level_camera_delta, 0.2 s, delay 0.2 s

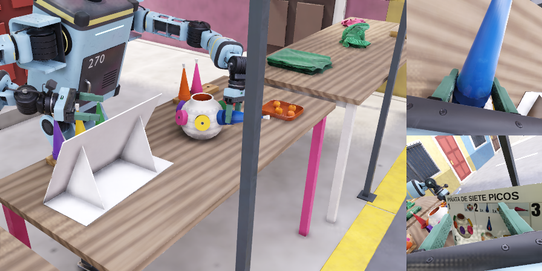R -325 528 1199, 98 16 10, 6 25 -97, 84. L 116 698 1480, -11 97 -23, -53 -25 -81, 56. Base. Camera 797, 0 46 89, 100 0 0

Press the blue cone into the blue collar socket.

R500500500 L486504509500500500488 B500500500
